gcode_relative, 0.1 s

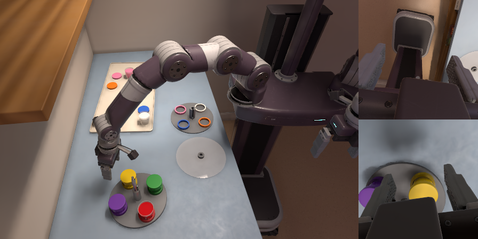R 264 -683 109, -2 -15 -99, -99 14 0, 74. L 350 -7 323, 0 0 -100, 0 -100 0, 94. Base. Camera 745 -434 853, -70 0 -72, 0 100 0

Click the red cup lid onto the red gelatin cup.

T1 G91 G1 X-22.5 Y-5.1 Z1.0 A-0.3 B0.0 C-1.2 S73.9
